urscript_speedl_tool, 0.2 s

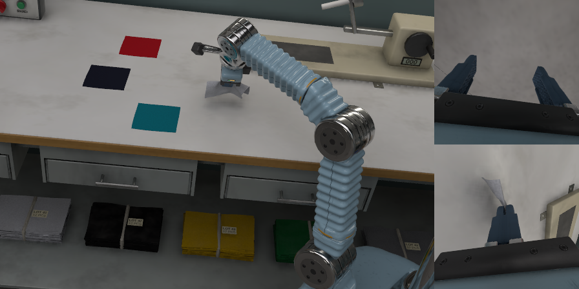R 118 846 1311, 0 85 53, -1 -53 85, 2. L 393 812 394, 0 100 0, 69 0 -72, 94. Camera 1768, 7 63 78, 99 -11 0

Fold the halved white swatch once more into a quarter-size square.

speedl(in_tool([0.003, -0.090, -0.009, 0.11, 0.01, 0.01]), a=5) # right
rq_move(247) # right
speedl(in_tool([0.001, -0.001, -0.001, 0.00, 0.00, 0.00]), a=5) # left
rq_move(0) # left
